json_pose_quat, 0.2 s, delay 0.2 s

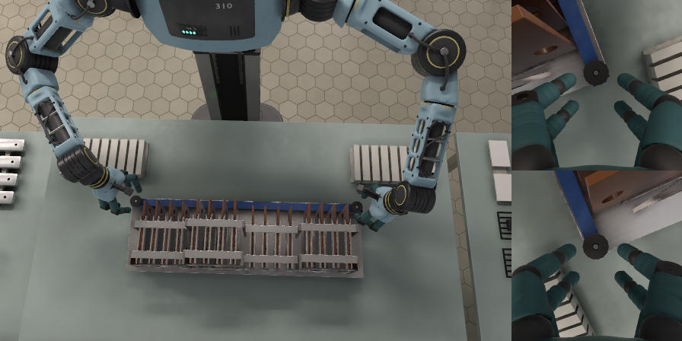R 433 -240 100, 9 24 -97, 93 -38 0, 44, tips 19 -30 131, 19 30 131, -19 30 131, -19 -29 131. L 447 408 102, -10 -23 -97, -93 38 0, 44, tips 19 30 131, 19 -30 131, -19 -30 131, -19 30 131. Base. Camera 716 125 1243, -31 -2 -95, -3 100 -1
{"right": {"position": [0.433, -0.240, 0.100], "rotation": [0.073, -0.823, -0.554, -0.107], "gripper": 0.044, "thumb": [0.019, -0.030, 0.131], "index": [0.019, 0.030, 0.131], "middle": [-0.019, 0.030, 0.131], "ring": [-0.019, -0.029, 0.131]}, "left": {"position": [0.447, 0.408, 0.102], "rotation": [0.105, 0.553, -0.823, 0.070], "gripper": 0.044, "thumb": [0.019, 0.030, 0.131], "index": [0.019, -0.030, 0.131], "middle": [-0.019, -0.030, 0.131], "ring": [-0.019, 0.030, 0.131]}, "base": [0.000, 0.000, 0.000]}

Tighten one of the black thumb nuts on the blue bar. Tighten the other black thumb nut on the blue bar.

{"right": {"position": [0.447, -0.285, 0.156], "rotation": [0.060, -0.708, -0.701, -0.064], "index": [0.019, 0.031, 0.131], "middle": [-0.019, 0.029, 0.131], "ring": [-0.019, -0.030, 0.131]}, "left": {"position": [0.451, 0.466, 0.166], "rotation": [0.060, 0.634, -0.769, 0.048], "thumb": [0.019, 0.031, 0.131], "middle": [-0.019, -0.029, 0.131], "ring": [-0.019, 0.029, 0.131]}}
